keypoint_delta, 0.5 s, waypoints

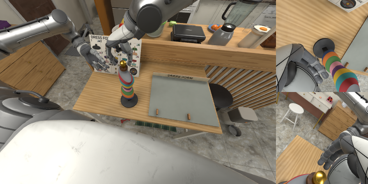R -71 280 320, 5 100 -1, -97 5 24, 46, tips 13 20 134, 25 82 135, 6 81 136, -11 41 63. L -179 356 386, 78 10 -62, 6 -99 -9, 27, tips 14 -24 135, 25 -68 137, 7 -66 137, -11 -43 72. Base. Camera 656, 0 86 52, 100 0 0

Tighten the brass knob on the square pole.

R503502498492499544505499470t500500500i500500500m500500500r500500500 L501500501500496499499505499t500500500i500500500m500500500r500500500 B500500500
